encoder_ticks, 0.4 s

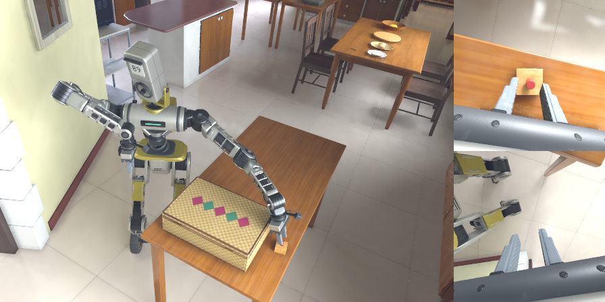R joints 140 24 -123 137 -61 55 0, 255 -87 200, 0 0 -100, 100 0 0, 32. L joints 61 51 -41 36 -133 77 40, 521 627 69, 14 27 -95, 88 -48 -1, 36. Torso joints 386. Base. Camera 1526 287 1287, -80 4 -60, 0 100 8
3636,2326,651,3611,1359,2678,2053,32,2746,2624,1584,2457,534,2920,2506,36,386,0,0,2048

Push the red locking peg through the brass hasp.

3636,2326,651,3612,1359,2678,2054,32,2739,2606,1581,2421,535,2886,2498,36,386,0,0,2048
